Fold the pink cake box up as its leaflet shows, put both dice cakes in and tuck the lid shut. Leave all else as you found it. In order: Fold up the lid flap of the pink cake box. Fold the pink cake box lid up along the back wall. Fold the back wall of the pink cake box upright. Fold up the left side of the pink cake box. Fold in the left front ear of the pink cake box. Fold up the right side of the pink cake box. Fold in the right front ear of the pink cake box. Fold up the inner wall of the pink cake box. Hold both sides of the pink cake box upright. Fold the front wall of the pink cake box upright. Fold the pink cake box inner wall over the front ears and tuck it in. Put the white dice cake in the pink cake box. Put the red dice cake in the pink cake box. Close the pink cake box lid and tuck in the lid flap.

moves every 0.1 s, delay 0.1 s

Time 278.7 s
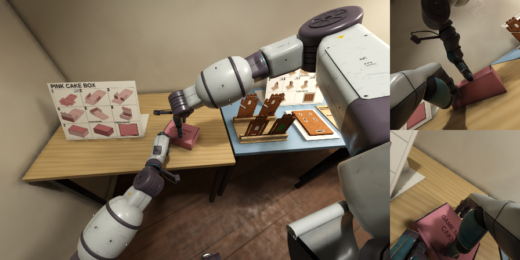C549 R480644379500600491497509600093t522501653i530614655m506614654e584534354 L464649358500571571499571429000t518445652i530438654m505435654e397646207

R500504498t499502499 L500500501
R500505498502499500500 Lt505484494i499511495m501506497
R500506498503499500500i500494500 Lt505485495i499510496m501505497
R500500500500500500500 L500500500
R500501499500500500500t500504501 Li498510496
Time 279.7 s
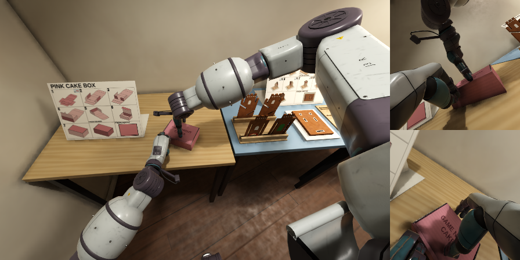C549 R480644379500600493497507600090t521502653i530612655m506614654e584534354 L464649357500571571499571429000t518445652i530438654m506435654e397646207

Lt506484494i499511495m501506497
Ri500498500 Lt506483493
Lt506481493i499512495m500507497
hold
Ri500498500 Lt506482493m501506497
Ri500498501 Lt505490497i499507497m501504498
Ri501499501 Lt505491497
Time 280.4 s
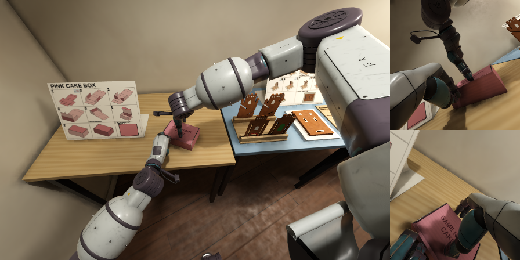C549 R480644379500600493497507600091t521502654i530613654m506614654e584534354 L464649358500571571499571429000t518444652i531438654m506435655e397646207

Rt500499499 Lt505489496i499508497
Li499508497
hold
Ri500498500
Rt500499500 Lt505489497
hold
Lt505489496
Lt504493497i499505498m500503498
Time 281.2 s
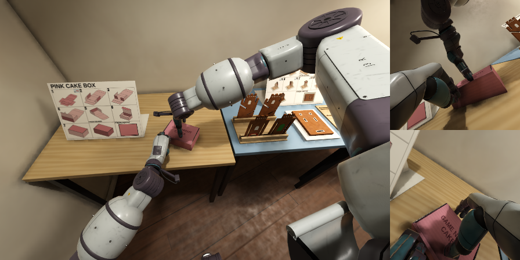C549 R480644379500600494497506600091t521502653i530614655m506614654e584534354 L464649358500571571499571429000t518445652i530438654m506435655e397646207

Rt500499501i500499500 Lt504494498
Lt505489496i499508497m500504498
Lt505484494i499511495m501506497
Lt505485495i499510496
hold
Rt501499500 Lt505485494
Lt505488496i499508497m500505498
hold
Rt501499499 Lt505489496i499507497m500504498
Lt505491497i499506497m501503498
Lt505492497i499505497
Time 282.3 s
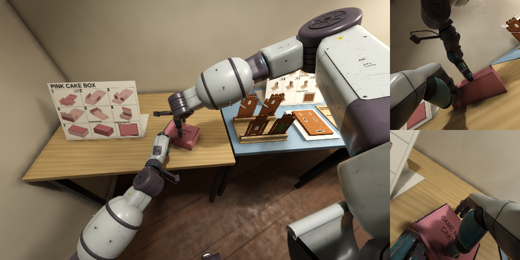C549 R480644379500600494497506600092t521502654i530614655m506614654e584534354 L464649358500571571499571429000t518445652i530438654m505435655e397646207

Lt505489496i499507497m501504498
Lt506483493i499512495m501507497
Lt506477491i499515494m501509496
Lt506480492i499514494m500508496
Ri501498499 Lt506483493i498512495m500507496
Lt505490496i498507497m500505497
Rt501500501 Li498507497
Lt506485494i499510495m501506497
Rt500500501i500498501 Lt506481493i498512495m501507497
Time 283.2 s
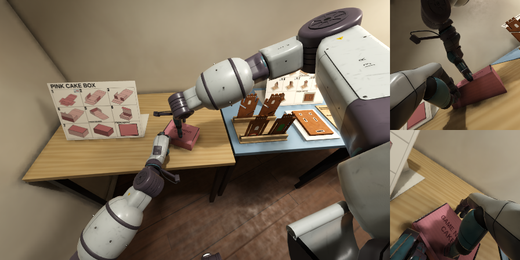C549 R480644379500600493497507600092t522501653i530614654m506614654e584534354 L464649358500571571499571429000t518445652i531438654m505435654e397646207

Lt506480492i498513494m501507496
Lt506480492
Ri500498501 Lt506485495i500510496m501506497
Lt507483494i500512495m501507497
Rt500499499
Lt506487495i499509496m500506497
Lt506489496i500508496m500505497
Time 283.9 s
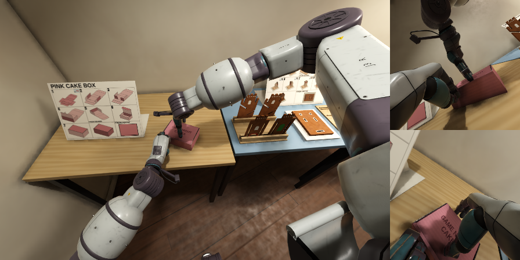C549 R480644379500600494497506600092t521502653i530614655m506614654e584534354 L464649358500571571499571429000t517444652i529438654m506434655e397646207

hold
Lt506486495i500510496m501506497
Ri500498500 Lt506482493i499513495m501507497
R500501499
R500500499498499500500 Lt506486495i498510496m501506497
R501499500494499499500 Lt505489496i498508496m501505497
R501496503494500499500t500500501
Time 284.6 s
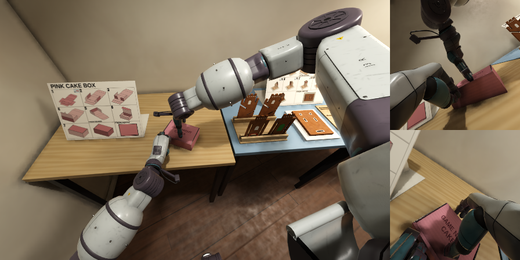C549 R480644378500600493497507600092t521501653i530615655m506614654e584534354 L464649358500571571499571429000t518444652i531438654m506435655e397646207

R501494505495500500500 L499500499t506487495i499509496m500506497
R502489507497500500500t500501500i500497500 L497499495t506483493i499512495m500507496
R503481509497500500500e506487497 L495497490t506482493i499513495m500508497
R503469509i500501500e507480496 L493490483
R502458509e510475494 L490481477499500500500t506485494i499512495m501507497
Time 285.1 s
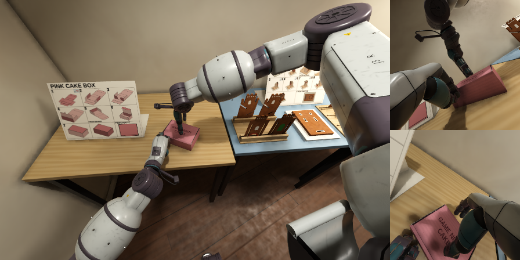C549 R481639381501599485497515599090t521502653i530612655m506614654e586531353 L463648356500571571499571429000t517444651i530437654m505434654e396646205

R502451505i500502500e511473493 L489470474497500500500t505491497i499507497m501504498
R500448502e510473493 L489460477496500500500t505492497
R500463500e506481495 L493468484496500500500t506489497i500508497
R500484500 L497485493t506487495i500509496m501506497
L500497500t506486495i499510496
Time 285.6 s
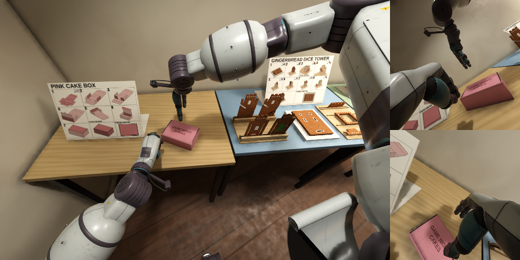C549 R482617383500599485496515599091t521502653i530614655m506614654e591519351 L458634345500574568500568426000t517445652i530437654m505435655e385639203

Lt505490497i499507497m501505498
Lt505488496i499509496m501506497
Lt505489496i499508496m500505497
Li499508497m500505497
Lt505487495i499509496m500506497
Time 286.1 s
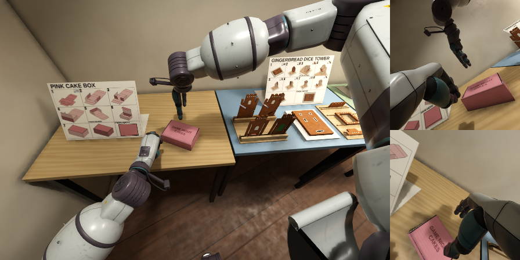C549 R482616383501599484497516599091t521502653i530614655m506614654e591519350 L458633344500574567499567426000t518444652i530438654m506434655e384638203

R500500500 Lt506485494i499511495
Lt506487495i499510496m501506497
Lt506485494i499511495m501507496
Lt506484494i499512495
hold
Lt506483493i499513494m501508496
Li499512495m501507497
hold
Lt506483493i498512495m501508496
Lt506484494i498512495m501508496
Lm501507496
Lt506485494i499511495
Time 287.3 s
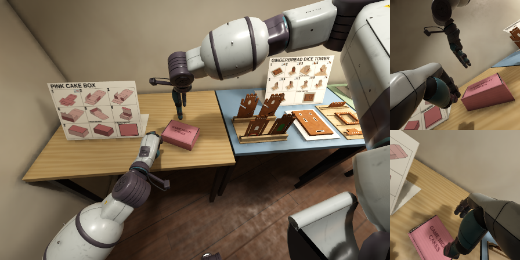C549 R482616383501599484497516599091t521502653i530614655m506614654e591519350 L458634345500574567499567426000t518443651i531438654m505434655e384638203

Lt506486495m500507497
Lt506485494
Lt506484494i498511495
Lt505486495i498510496
Lt505487495i498509496m501506497
Lt506488496
Lt506489496i499509496m501505497
Lt506488495m501506497
Lt506487495i499510496
Lt506485494i499511495m501507496
Lt507481492i499514494m501508496
hold
Lt507480492
Lt506481492
Lt506482493i498512494
Lt506484494i498512495
hold
Li499512495m501507497
Lt506487495i499510496m501506497
Lt506488496i499509496
Lm501506497
hold
Lt506487495
hold
Li499510496
hold
Lt506486495m501507497
L500499499t506487495m501506497
R500493499 L498492494499500500500t504500500i499497500m500495500
R499486499 L495485488498500500500t504523504i500471504m499471503
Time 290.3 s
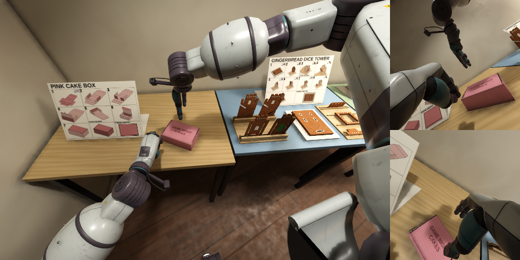C549 R482616383501599484497516599091t521502653i530614655m506614654e591519350 L458633344500574567500567426000t518444651i531438654m506434655e384638203

R499479499 L493479483498500500500t501549503i500455502m500457501
R499479499e502488497 L492479481497500500500t501545503i500456500m500466500
R500480499e502488496 L492479480t501535499i499475497e482485496
R500482499e502491497 L493481482t502517498i499488498m500490498
R501486500e503493497 L494485486
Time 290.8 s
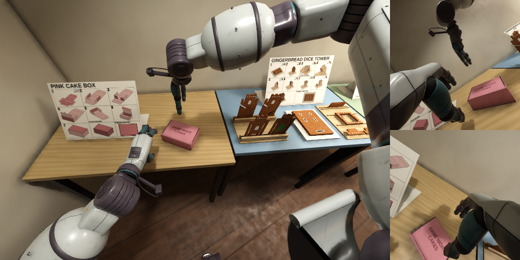C549 R482607383501599484497516599091t521502653i530614655m506614654e592514349 L455623335500576565500565424081t520493655i530389655m506393656e377633201

R501491500 L496490491m500494499
L497493495t500501499
R500498501
hold
hold
